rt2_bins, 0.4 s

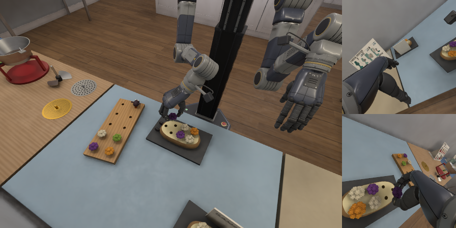R 531 -46 115, 0 0 -100, 70 -71 0, 31, tips 15 23 124, 24 69 125, 6 69 125, -10 42 56, -22 42 51. L 470 296 269, 0 0 -100, -100 0 0, 96, tips 15 12 123, 21 -106 124, 4 -106 125, -13 -107 122, -28 -104 102. Base. Camera 926 132 663, -57 -27 -78, -45 89 2

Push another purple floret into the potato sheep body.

0 124 137 112 128 128 128 212 128 128 128 128 128 128 128 128 128 128 128 128 128 128 128 128 128 128 128 128 128 0 128 128 128 128 128 128 128 128 128 128 128 128 128 128 128 128 128 128
